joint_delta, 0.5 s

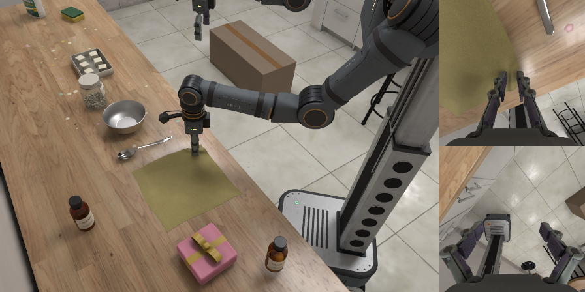R joints 50 0 54 0 -104 0, 640 -217 1065, 0 0 -100, 0 -100 0, 106. L joints 25 3 70 2 -95 14, 552 235 930, 0 0 -100, 25 -97 0, 21. Torso joints 894. Camera 323 967 1768, 14 -66 -73, -98 -22 1

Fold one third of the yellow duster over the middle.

R503499495499502500501 L495514503510501495485
